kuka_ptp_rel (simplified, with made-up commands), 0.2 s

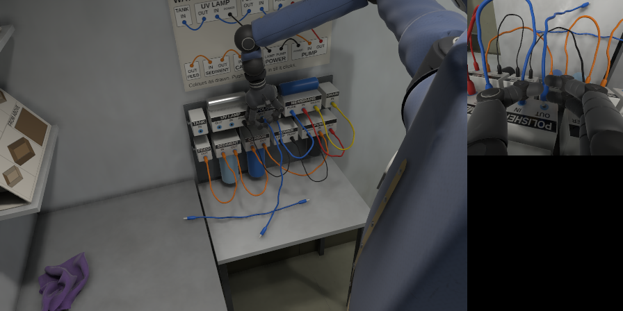R joints 107 72 -125 98 -78 -4 75, 622 -687 1069, -8 -14 -99, 76 63 -15, 2, tips 0 -14 159, 15 8 162, -15 13 160. Torso joints 932. Base. Camera 152 473 1883, 38 -70 -61, -91 -41 -9

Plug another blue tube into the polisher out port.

PTP_REL {A1 -0.23, A2 -0.21, A3 0.03, A4 -0.41, A5 0.18, A6 0.14, A7 0.05}
GRIP(0.0)
